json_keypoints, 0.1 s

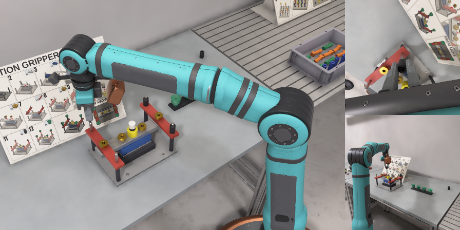R 618 370 178, 0 0 -100, 88 -48 0, 17. Base. Camera -172 696 1031, 54 -45 -72, -60 -80 4
{"arm": {"points": [618.0, 370.1, 297.5, 601.3, 378.6, 177.5, 634.2, 360.8, 177.5]}, "base": [0.0, 0.0, 0.000]}

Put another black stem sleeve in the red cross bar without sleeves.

{"arm": {"points": [617.8, 370.1, 295.2, 603.3, 377.4, 175.2, 631.9, 361.9, 175.2]}}
